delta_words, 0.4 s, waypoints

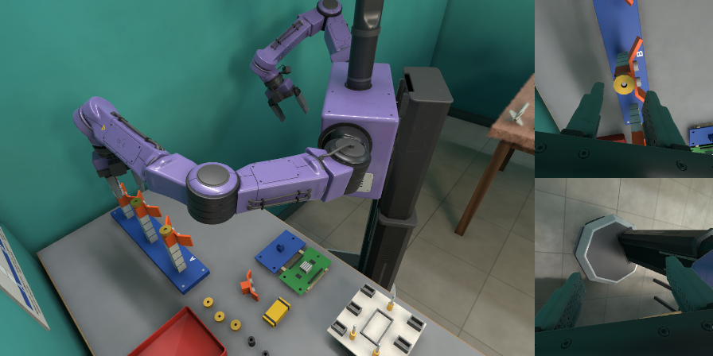R 65 566 1037, 48 87 -10, 80 -48 -35, 94. L -391 531 612, 0 100 0, 92 0 40, 46. Base. Camera 758, -4 64 77, 100 6 0

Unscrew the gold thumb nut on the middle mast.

R right 0 L left 2 down 42 away 1 tipaway 0 B500500500
